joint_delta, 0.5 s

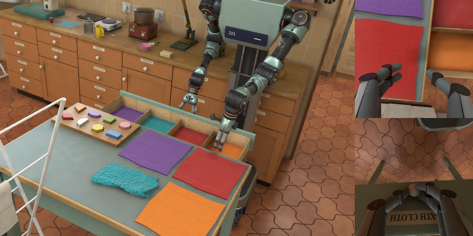R joints -48 1 104 0 -24 -88, 226 -246 723, 53 -1 -85, 1 100 0, 11, tips 0 -17 144, 12 12 145, -12 12 147. L joints 40 -12 54 -4 -92 8, 619 100 902, 3 -10 -99, -100 -1 -3, 50, tips 0 34 146, 12 -33 147, -12 -33 147. Torso joints 811. Base. Camera 1914 429 1811, -79 -34 -52, -44 89 9

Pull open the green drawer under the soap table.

R474497500498522498489t500527486i500486493m500471482 L498500503500499500501t500500500i500500500m500500500
